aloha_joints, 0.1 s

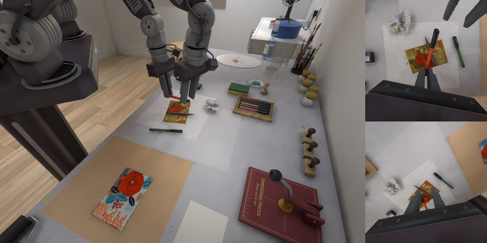R joints 14 43 95 9 48 -135, 440 -253 134, -8 14 -99, -91 -42 1, 32. L joints -40 52 94 8 25 -27, 401 -122 78, 9 -15 -98, -87 -50 0, 9. Torso joints 655. Camera 257 -728 482, 24 70 -68, 94 -34 -2
[-0.702, 0.900, 1.635, 0.145, 0.443, -0.474, 0.08, 0.247, 0.750, 1.663, 0.154, 0.845, -2.357, 0.29, 0.655]

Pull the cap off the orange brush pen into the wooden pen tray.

[-0.702, 0.899, 1.636, 0.147, 0.443, -0.475, 0.00, 0.181, 0.809, 1.594, 0.174, 0.859, -2.385, 0.29, 0.655]
